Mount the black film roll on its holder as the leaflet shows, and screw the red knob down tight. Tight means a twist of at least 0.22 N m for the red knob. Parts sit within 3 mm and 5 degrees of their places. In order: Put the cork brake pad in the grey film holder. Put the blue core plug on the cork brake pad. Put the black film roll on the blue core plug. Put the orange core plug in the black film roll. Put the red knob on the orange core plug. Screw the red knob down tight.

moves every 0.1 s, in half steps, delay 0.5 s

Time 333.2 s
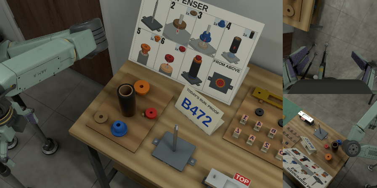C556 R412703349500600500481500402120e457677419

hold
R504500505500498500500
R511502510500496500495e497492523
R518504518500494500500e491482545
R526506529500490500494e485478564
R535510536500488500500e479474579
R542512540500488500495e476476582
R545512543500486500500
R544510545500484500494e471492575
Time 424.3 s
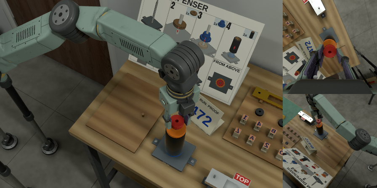C556 R517697361500600500411500454038e449658415

R501502503
R499504502
R500504500
hold
R500502500
hold
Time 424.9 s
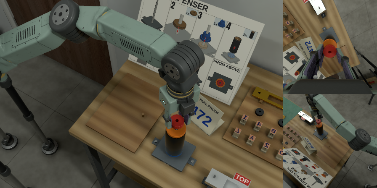C556 R517697361500600500411500455038e449658415

R500502500
hold
R500502500
R499502502
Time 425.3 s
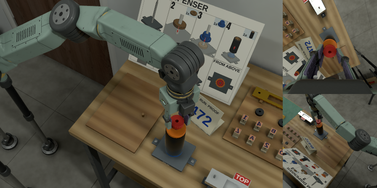C556 R517698361500600500411500455038e449658416

hold
R500502500
R500502500
hold
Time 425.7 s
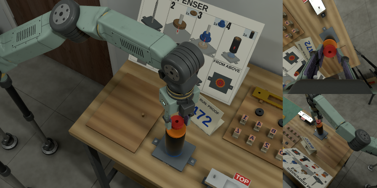C556 R517698361500600500411500455038e449658416

R500502500
R500502500
R500504500
hold
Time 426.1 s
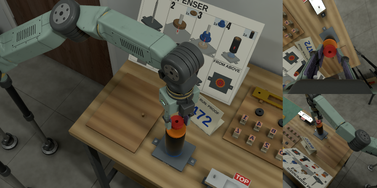C556 R517699361500600500411500455038e449658416

R499502502
hold
R500502500
hold
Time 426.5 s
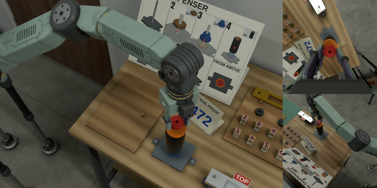C556 R517699361500600500411500455038e449658416

hold
R500502500
hold
hold
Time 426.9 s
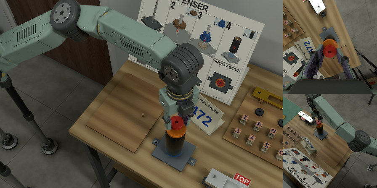C556 R517700361500600500411500455038e449658417

hold
hold
R500502500
hold
R500502500
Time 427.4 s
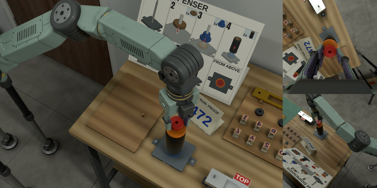C556 R517700361500600500411500455038e449658417

R500502500
R500504500
hold
R500502500
R501502498
hold
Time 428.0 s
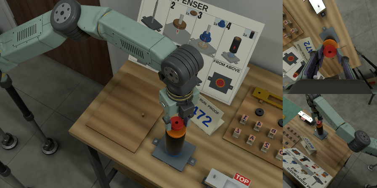C556 R517701361500600500411500455038e449658417

R499502497
R500504500
hold
R500500500
hold
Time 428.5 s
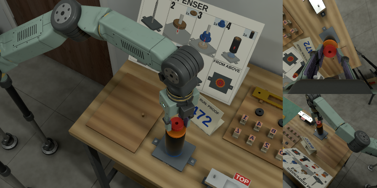C556 R517701361500600500411500455038e449659417

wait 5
R500502500500518500500
R500502500500544500500
R500504500500558500500
R501502498500562500500
R501502498500562500500
R501502498498562499500
R501502498498564499500
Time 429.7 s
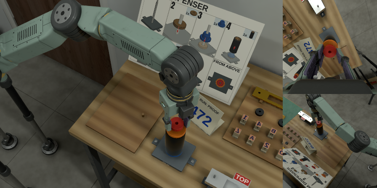C556 R517701361500600500408500460038e449659418

R501502498500562500500
R501502498500564500500
R501502498500564500500
R501502498500562500500
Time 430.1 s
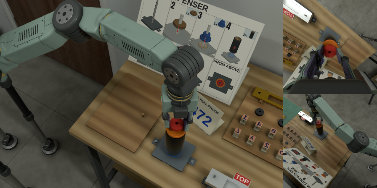C556 R518701361500600500400500503038e450660418

R501502498500560500500
R501502498500562500500
R501502498500562500500
R499502497500562500500
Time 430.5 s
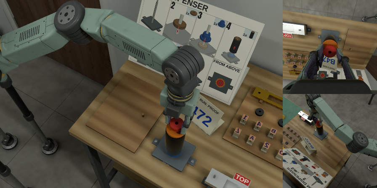C556 R518701361500600500413500548038e451662418

R499502497500562500500
R499502497499562502500
R499502497499562502500
R499502497500562500500
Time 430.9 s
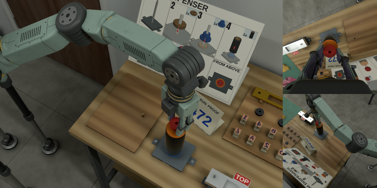C556 R518701361500600500444500583038e451663418

R499502497500562500500
R499502497500560500500
R499502497500562500500
R499502497500562500500
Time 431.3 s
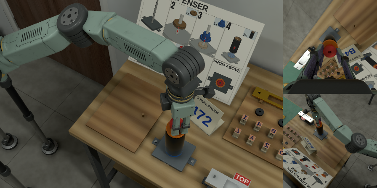C556 R518701361500600500488500599038e452664418

R499502497500562500500
R499502497500560500500
R499502497500560500500
R499502497500562500500
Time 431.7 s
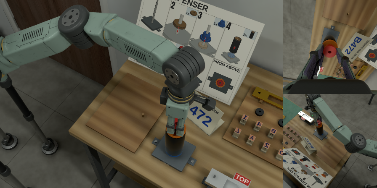C556 R518701361500600500535500594038e452665417

R499502497500562500500
R498502499500562500500
R498502499500562500500
R498502499500562500500
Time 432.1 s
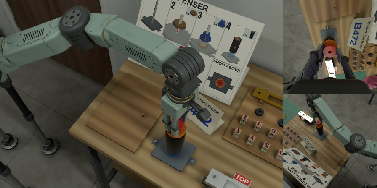C556 R518701361500600500573500568038e453666417

R498502499500562500500
R498502499500560500500
R498502499500560500500
R498502499500562500500
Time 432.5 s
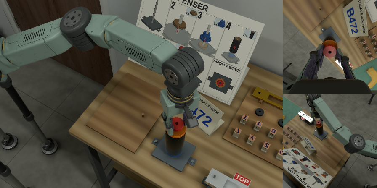C556 R518701360500600500596500527038e453667418

R498502499500562500500
R498502499500564500500
R498502499500562500500
R498500499500562500500
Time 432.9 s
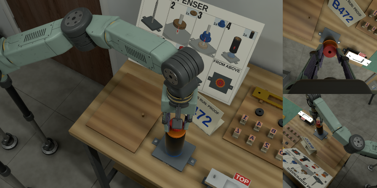C556 R518701360500600500598500481038e454668418

R498502499500562500500
R498502499500562500500
R500502500500562500500
R500502500500562500500
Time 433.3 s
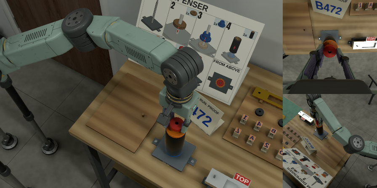C556 R517701360500600500579500438038e454669418

R500502500500562500500
R500502500500562500500
R500502500500562500500
R500502500500562500500
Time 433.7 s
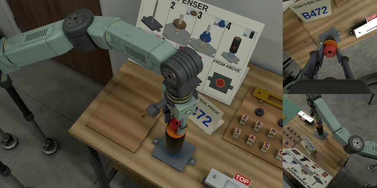C556 R517702361500600500542500409038e454669418

R500502500500560500500
R500502500500542500500
R500502500500518500500
hold
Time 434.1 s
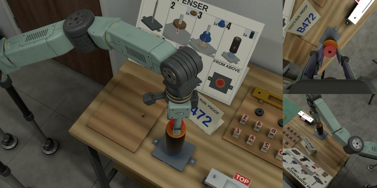C556 R517702361500600500496500400038e454670419

hold
R500500500500500500515
R500500500500498500510
hold
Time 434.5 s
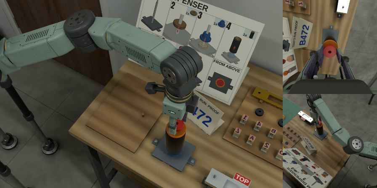C556 R517702361500600500456500410038e455671419

R500500500
hold
hold
R503500499500496500500
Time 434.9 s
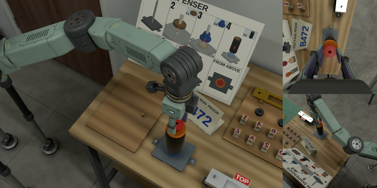C556 R517702361500600500454500411039e455671419

R504500500500482500500
R504500500500460500500
R503500499500428500500
R500500500500404500500
R500500500500396500500
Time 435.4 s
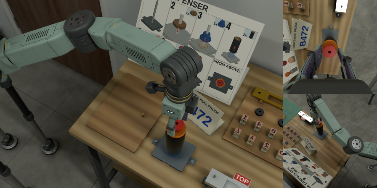C556 R517702361500600500455500411048e455671419

R500500500500394500500
R500500500500394500500
R500500500500394500500
R500500500500394500500
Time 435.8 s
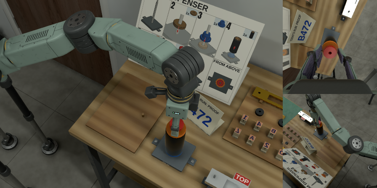C556 R518702361500600500484500401048e454670418

R500500500500394500500
R500500500500396500500
R500500500500394500500
R500500500500396500500
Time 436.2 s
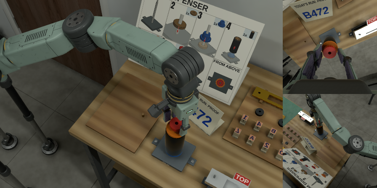C556 R518702361500600500559500420048e454669418

R500500500500396500500
R500500500500396500500
R500500500500396500500
R500498500500392500500
